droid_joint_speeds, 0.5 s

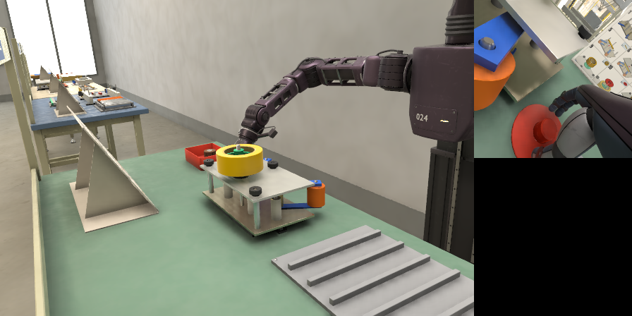R joints 98 83 -123 96 85 -28 4, 462 -411 23, 0 0 -100, 98 19 0, 54, tips 13 8 104, 20 74 105, 6 74 105, -8 34 55, -18 33 49. Torso joints 658. Base. Camera 968 615 445, -42 -86 -30, -89 46 -7

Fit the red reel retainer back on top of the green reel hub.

[-0.01, 0.00, 0.00, -0.01, 0.00, 0.01, -0.01, 0.43, 0.000, 0.013, 0.000, 0.000, -0.010, 0.000, 0.000, -0.010, 0.000, 0.000, -0.002, 0.001, 0.000, 0.000, 0.002, 0.000, 0.000, 0.000, 0.000]
